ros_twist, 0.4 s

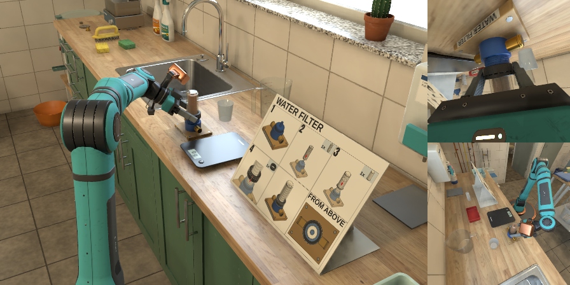R 611 469 66, 70 -42 -57, 51 86 -1, 58. Base. Camera -93 -766 771, 47 73 -50, 84 -54 0

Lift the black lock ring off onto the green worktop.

twist: {linear: {x: -0.001, y: 0.002, z: 0.001}, angular: {x: 0.01, y: 0.00, z: 0.62}}
gripper: {position: 0.048}
cmd_vel: {linear: {x: 0.000, y: 0.000}, angular: {z: 0.000}}
